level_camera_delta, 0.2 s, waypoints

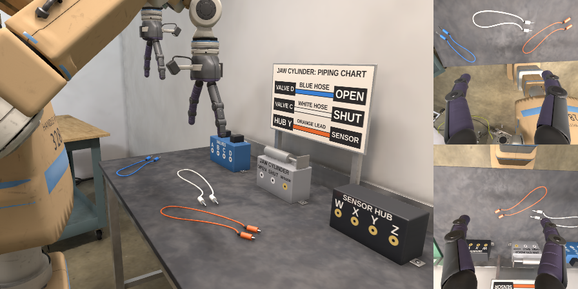R -25 137 711, 0 100 0, -48 0 88, 126, tips 0 -74 146, 0 74 147. L -188 38 991, 0 100 0, 48 0 -88, 126, tips 0 75 146, 0 -74 147. Base. Camera 426, 0 25 97, 100 -1 0

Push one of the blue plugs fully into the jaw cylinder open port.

R499499500500500500500 L499499500500500500500 B536491500
